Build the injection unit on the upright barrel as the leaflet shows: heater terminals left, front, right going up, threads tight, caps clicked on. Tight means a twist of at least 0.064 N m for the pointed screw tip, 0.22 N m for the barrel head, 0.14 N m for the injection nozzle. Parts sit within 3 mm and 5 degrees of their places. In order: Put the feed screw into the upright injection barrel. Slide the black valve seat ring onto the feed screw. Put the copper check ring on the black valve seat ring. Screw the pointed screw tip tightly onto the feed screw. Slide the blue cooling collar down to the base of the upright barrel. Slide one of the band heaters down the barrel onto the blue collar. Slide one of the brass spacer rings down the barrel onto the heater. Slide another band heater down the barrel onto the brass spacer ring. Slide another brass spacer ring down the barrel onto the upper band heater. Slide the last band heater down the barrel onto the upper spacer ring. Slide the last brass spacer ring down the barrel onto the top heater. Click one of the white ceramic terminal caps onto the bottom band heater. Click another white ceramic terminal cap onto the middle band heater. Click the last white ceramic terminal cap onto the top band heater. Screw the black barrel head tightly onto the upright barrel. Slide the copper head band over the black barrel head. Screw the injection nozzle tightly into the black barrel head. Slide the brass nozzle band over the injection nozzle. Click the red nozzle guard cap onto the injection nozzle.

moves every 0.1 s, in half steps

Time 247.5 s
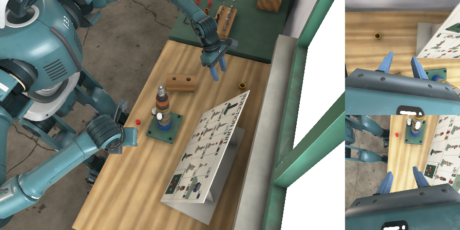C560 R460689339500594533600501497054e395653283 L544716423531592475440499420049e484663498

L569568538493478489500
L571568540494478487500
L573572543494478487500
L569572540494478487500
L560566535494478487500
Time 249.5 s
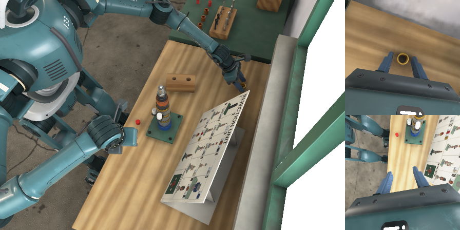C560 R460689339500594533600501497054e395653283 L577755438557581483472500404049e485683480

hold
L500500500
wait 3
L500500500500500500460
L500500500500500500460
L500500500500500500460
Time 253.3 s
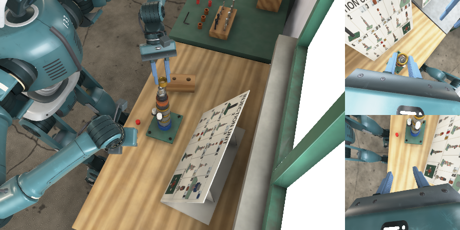C560 R460689339500594533600501497054e395653283 L487682388509581442401500485029e486654493

L494518499
L498510500
hold
hold
hold
L500502502
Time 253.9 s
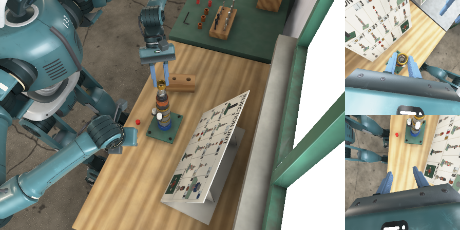C560 R460689339500594533600501497054e395653283 L487684388508581442401500487029e486655493

hold
L500506502
L498510500
L498512500
L500508500
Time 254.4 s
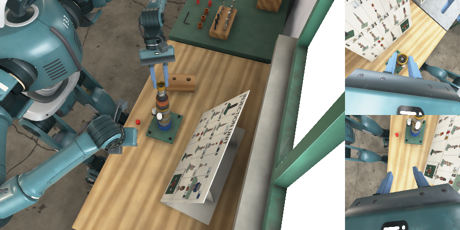C560 R460689339500594533600501497054e395653283 L486687388508581442401500487029e486656494

L502508500
L502506500
L502508500
L502510500
L502514500
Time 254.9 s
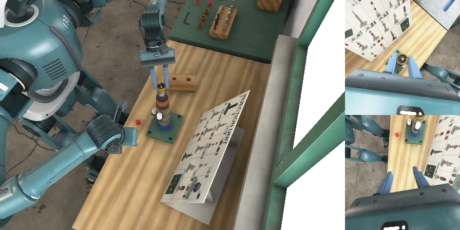C560 R460689339500594533600501497054e395653283 L486689388508581442401500487029e486657494

L502512502
L502512502e499498508
Re502502500 L502512502
L502512502
L502510502
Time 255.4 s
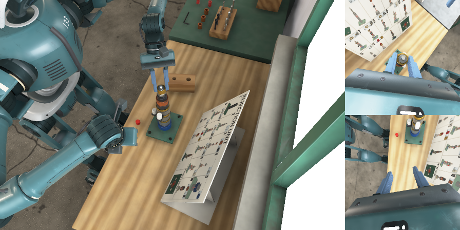C560 R460689339500594533600501497054e395653283 L486692388508581441401500487029e486657495

hold
hold
L500500500500500500500
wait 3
L502500500500500500515
L502500500500500500511
hold
hold
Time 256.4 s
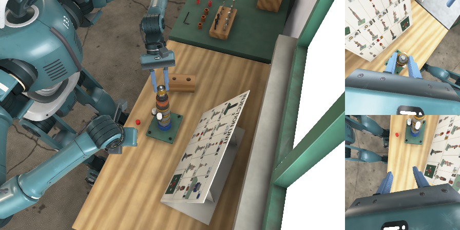C560 R460689339500594533600501497054e395653283 L486692388508580441401500487029e485657495

hold
hold
hold
L497492506
L496482514
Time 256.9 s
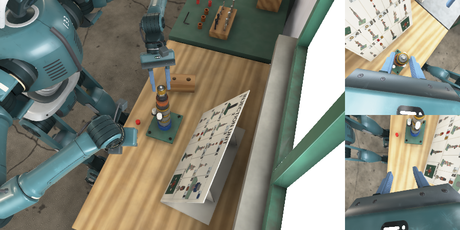C560 R460689339500594533600501497054e395653283 L486691389508580441401500487040e485657495

L494464525
L491450535502502500500
L470480540500510500500
L446532539500516500500
L439574528500518500500
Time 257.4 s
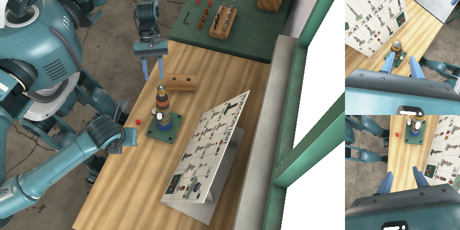C560 R460689339500594533600501497054e395653283 L480688398504580441400500493040e481656504

L445594514500516500500
L453602505500514500500e489540508
L460602500500512500500e494538499
L462606497500512500500
L462610495502512502500
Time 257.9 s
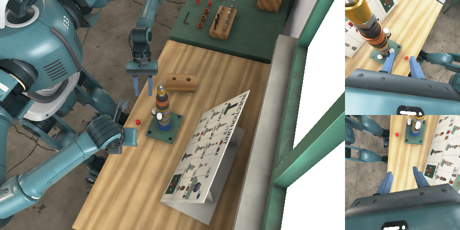C560 R460689339500594533600501497054e395653283 L467717399496581441400500507040e478667506

L463606493500512500500
L465600491500510500500
L471590490500508500500
L477584489500508500500e497540477
L485566490500508500500
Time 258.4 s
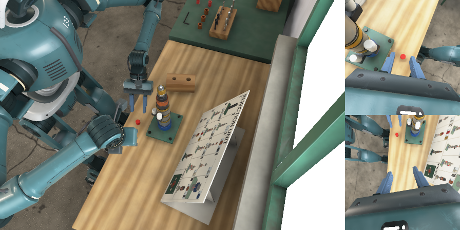C560 R460689339500594533600501497054e395653283 L459741396491581442401500516040e477680501

L489548492500506500500
L493528495
L496518497
hold
L500502500
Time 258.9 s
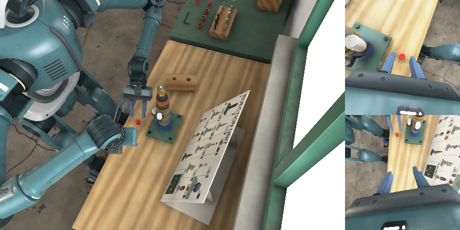C560 R460689339500594533600501497054e395653283 L458747395490581442402500517040e477684499

hold
hold
L497514495500502500500
L493530491
L495538489
L499534490
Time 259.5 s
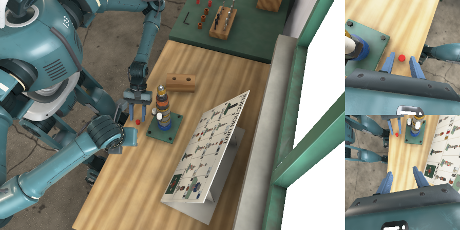C560 R460689339500594533600501497054e395653283 L457753394489581442402500518040e476688497

L499524492
L499514496
hold
hold
hold
L500500500500500500460
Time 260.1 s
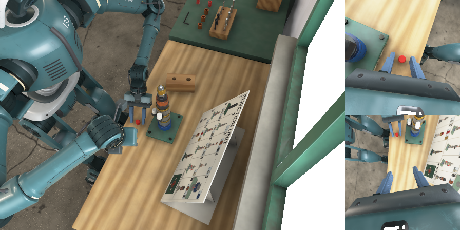C560 R460689339500594533600501497054e395653283 L457756393489581442402500518039e476690495

hold
hold
hold
hold
hold
L502492500
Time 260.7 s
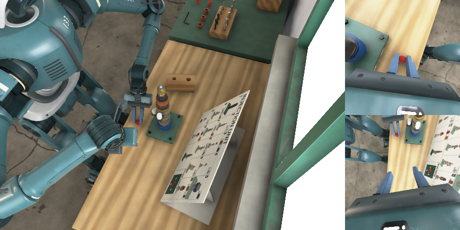C560 R460689339500594533600501497054e395653283 L457756393489581442402500518019e476690495

L502480500
L502460498500498500500e510480501
L504440499e514470504
L508420501502496500500e515462506
L508402501500496500500e515456510
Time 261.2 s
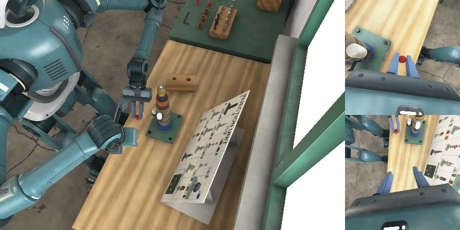C560 R460689339500594533600501497054e395653283 L458743393490581442401500516019e478684496

L512392500500496500500e517450508
L519392497500496500500e518448503
L521396495500494500500e518446501
L521400495500494500500
L523400493500494500500
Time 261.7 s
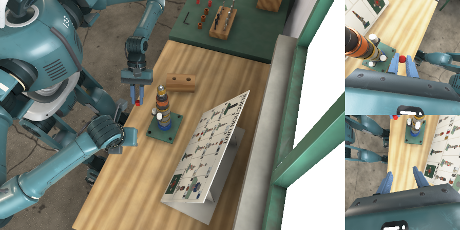C560 R460689339500594533600501497054e395653283 L462715392493581441401500512019e483670497

L528402490500492502500
L534402489500492500500
L540400492500492500500
L546404492500490500500
Re500500498 L550406491500488500500e508450489
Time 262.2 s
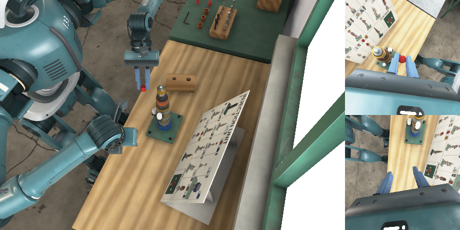C560 R460689339500594533600501497054e395653283 L472689390498581441400500504019e485658495

L556422492500486500500
L559450494500484500500
L553484497500484500500
L533514499500488500500
L516526498
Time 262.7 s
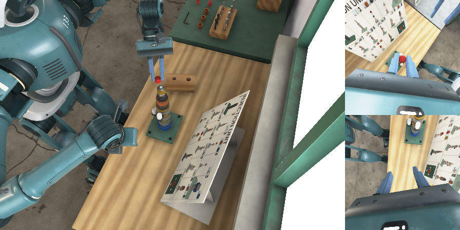C560 R460689339500594533600501497054e395653283 L485679389505581441400499491019e486652493

L508522499
L504512501
hold
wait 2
L500500500
L500502500
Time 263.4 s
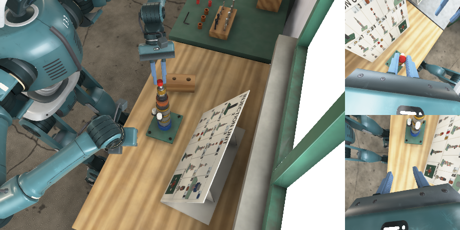C560 R460689339500594533600501497054e395653283 L486682389505581441400499491019e486654494

L502506500
L502510500
L502510500
L502508500
L502508500
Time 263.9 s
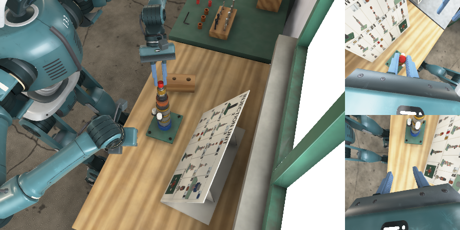C560 R460689339500594533600501497054e395653283 L486684389505581441400499491019e486655494

L502508500
L502510500
L502512500
L502514500500498500500
L502514502
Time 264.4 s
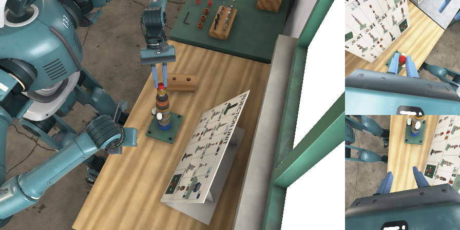C560 R460689339500594533600501497054e395653283 L486686388505580441400499490019e486656494

L500512502
hold
L500512500
hold
hold
L502500500500500500500
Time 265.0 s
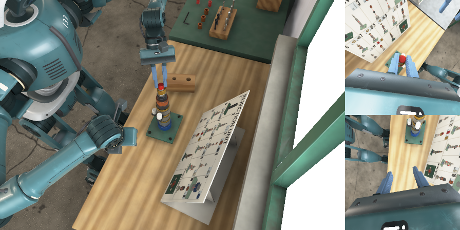C560 R459689339500594533600501497054e395653283 L486686388506580440401500490019e486656494

hold
hold
hold
L500500500
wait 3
L500500500500500500531
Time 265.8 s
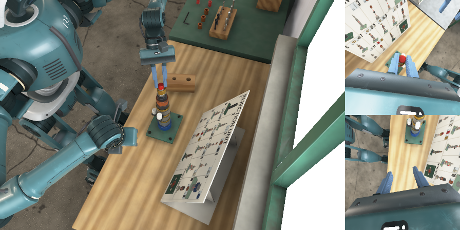C560 R460689339500594533600501497054e395653283 L486686388506580440401500490019e486656494

hold
hold
hold
hold
hold
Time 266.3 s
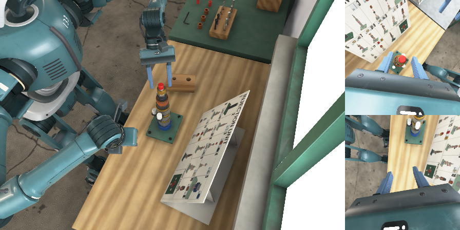C560 R460689339500594533600501497054e395653283 L486686388506580440401500490050e486656494

L500498502
L499494508502500500500
L499484518
L501472536
L504464557
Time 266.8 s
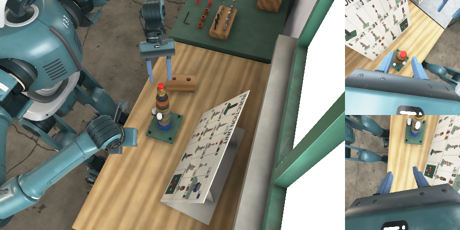C560 R460689339500594533600501497054e395653283 L486682394506580441401500490050e484655498

L509466580
L513472593
L514482589
L511490578
L508494558
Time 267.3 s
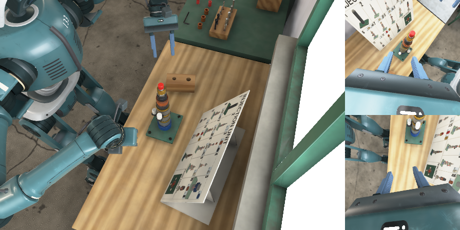C560 R460689339500594533600501497054e395653283 L489676416506580441401500490050e471653517

L504496541
L501498524
L500500512
L499500504
hold
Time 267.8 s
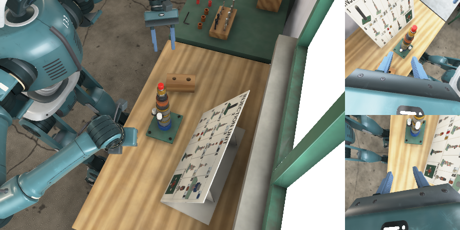C560 R460689339500594533600501497054e395653283 L489676420506580441401500490050e466653521

hold
hold
hold
hold
hold
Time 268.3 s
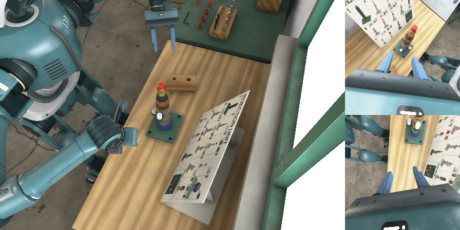C560 R460689339500594533600501497054e395653283 L489676420506581441401500490050e466653521

hold
hold
hold
hold
hold
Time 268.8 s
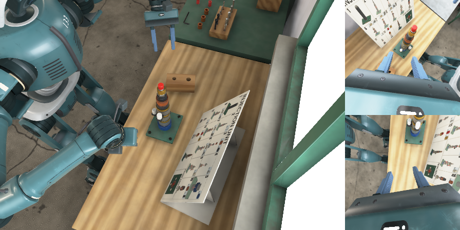C560 R460689339500594533600501497054e395653283 L489676420506581441401500490050e466653521

done
